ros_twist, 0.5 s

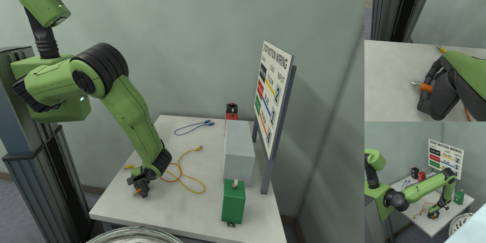R 346 -269 858, -7 -3 -100, -47 88 0, 2, tips 18 34 106, 20 57 108, 6 44 63, -10 42 56. Base. Camera 448 -808 1406, 9 89 -45, 99 -11 -2

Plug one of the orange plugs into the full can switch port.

twist: {linear: {x: 0.007, y: -0.002, z: 0.065}, angular: {x: 0.28, y: -0.02, z: 0.02}}
gripper: {position: 0.000}
thumb: {thumb_x: 0.000, thumb_y: 0.000, thumb_z: 0.000}
index: {index_x: 0.000, index_y: 0.000, index_z: 0.000}
middle: {middle_x: 0.000, middle_y: 0.002, middle_z: -0.001}
ring: {ring_x: 0.000, ring_y: 0.000, ring_z: 0.000}
cmd_vel: {linear: {x: 0.000, y: 0.000}, angular: {z: 0.000}}
